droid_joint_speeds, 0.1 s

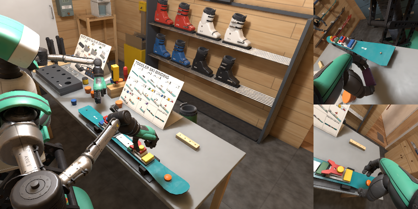R joints 83 92 -77 134 62 -62 50, 432 -297 177, 1 1 -100, 100 1 1, 41, tips 15 19 124, 24 74 126, 6 75 125, -10 41 66, -21 39 59. L joints 71 71 -76 93 118 -80 -94, 420 301 75, 1 0 -100, 33 95 0, 51, tips 15 -13 124, 23 -79 125, 6 -79 125, -10 -43 56, -22 -42 51. Torso joints 257. Base. Camera 121 -866 817, 45 71 -55, 86 -50 5

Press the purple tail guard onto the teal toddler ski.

[0.00, 0.00, 0.00, 0.00, 0.00, -0.01, 0.00, 0.57, 0.000, 0.000, 0.000, 0.000, 0.000, 0.000, 0.000, 0.000, 0.000, 0.000, 0.000, 0.000, 0.000, 0.000, 0.000, 0.01, -0.11, 0.02, -0.01, -0.07, -0.38, -0.47, 0.63, 0.000, 0.000, 0.000, 0.000, 0.000, 0.000, 0.000, 0.000, 0.000, 0.000, 0.000, 0.000, 0.000, 0.000, 0.000, -0.001, 0.000, 0.000, 0.00]
